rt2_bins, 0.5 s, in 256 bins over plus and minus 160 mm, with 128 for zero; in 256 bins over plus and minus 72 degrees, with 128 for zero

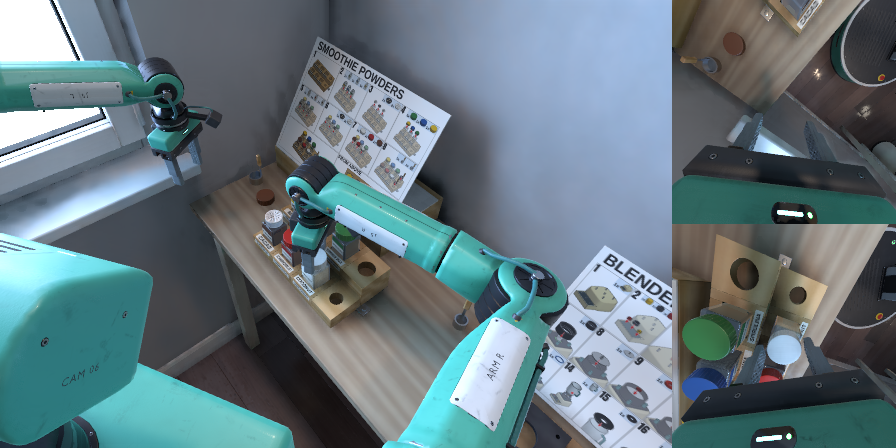R 555 2 913, 0 0 -100, -100 -3 0, 57. L 615 330 991, 0 0 -100, -100 -1 0, 62. Base. Camera 64 -219 1624, 62 22 -75, 36 -93 2

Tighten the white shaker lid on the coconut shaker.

0 127 129 128 128 128 229 123 128 128 128 128 128 128 112 128 128 128
